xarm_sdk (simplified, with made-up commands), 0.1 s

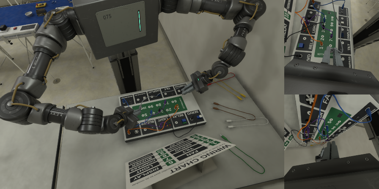R 423 -64 167, -37 67 -64, -88 -48 0, 2. L 389 226 146, -18 -66 -72, -96 27 0, 11. Base. Camera 774 -129 831, -55 15 -82, 36 93 -6
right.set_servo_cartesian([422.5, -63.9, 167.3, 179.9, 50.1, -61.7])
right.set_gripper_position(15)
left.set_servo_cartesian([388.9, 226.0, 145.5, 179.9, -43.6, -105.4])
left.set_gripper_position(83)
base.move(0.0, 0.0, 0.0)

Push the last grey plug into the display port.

right.set_servo_cartesian([422.7, -63.5, 166.9, 180.1, 50.3, -61.6])
right.set_gripper_position(0)
left.set_servo_cartesian([389.1, 231.1, 137.4, 179.9, -43.5, -105.4])
left.set_gripper_position(0)
base.move(0.1, 0.0, 0.0)
